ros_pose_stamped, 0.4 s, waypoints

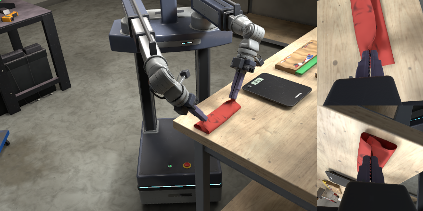R 701 105 952, -30 52 -80, -59 -76 -27, 1. L 575 226 953, 49 -35 -80, -74 -65 -17, 2. Camera 1640 33 1633, -83 -6 -55, -2 100 -8
right_pose: {position: {x: 0.7006, y: 0.1048, z: 0.9525}, orientation: {x: -0.910, y: 0.270, z: 0.229, w: 0.217}}
right_gripper: {position: 0.0010}
left_pose: {position: {x: 0.5747, y: 0.2264, z: 0.9533}, orientation: {x: 0.852, y: -0.416, z: 0.314, w: 0.054}}
left_gripper: {position: 0.0017}

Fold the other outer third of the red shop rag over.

right_pose: {position: {x: 0.6839, y: 0.0884, z: 0.9413}, orientation: {x: -0.949, y: 0.155, z: 0.140, w: 0.238}}
right_gripper: {position: 0.0006}
left_pose: {position: {x: 0.5599, y: 0.2092, z: 0.9424}, orientation: {x: 0.801, y: -0.529, z: 0.278, w: 0.013}}
left_gripper: {position: 0.0009}
